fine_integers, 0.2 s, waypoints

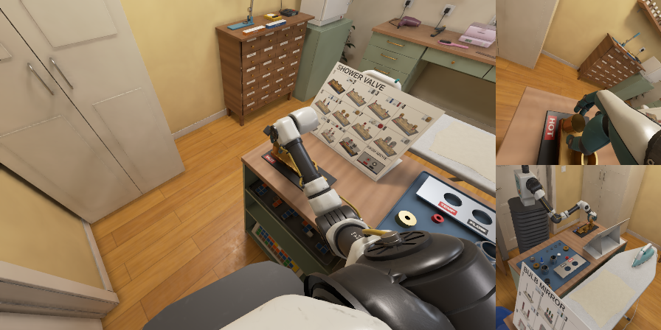R 535 -389 68, 0 -1 -100, 99 -14 0, 46, tips 15 17 125, 24 77 126, 7 77 126, -10 40 66, -21 40 59. Base. Head -25 50. Camera 65 -37 643, 57 -27 -77, -42 -91 0
53495,-38864,6805,23713,20576,-105,4565,1513,1660,12454,2379,7711,12552,655,7739,12554,-979,4027,6609,-2120,3961,5941,0,0,0,-4366,8733

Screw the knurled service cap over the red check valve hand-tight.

53587,-38841,6856,12921,28647,-4,4594,1515,1660,12413,2427,7760,12494,652,7832,12530,-981,3987,6554,-2075,3861,5993,11,9,6,-4213,8704
